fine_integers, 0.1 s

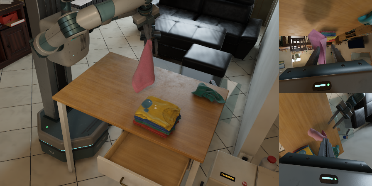R 603 -5 1142, 0 40 -92, 50 79 35, 2. L 571 150 958, 47 -80 -38, 86 51 0, 50. Base. Camera 1074 -1150 1728, -31 72 -62, 89 45 7
60286,-488,114244,-7665,-28757,-6037,224,57124,14974,95760,10046,17585,-6717,5024,0,0,0

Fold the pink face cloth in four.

60283,-476,114257,-7691,-28747,-6033,0,57139,14029,95214,9349,17962,-6173,5024,-5,-2,-4
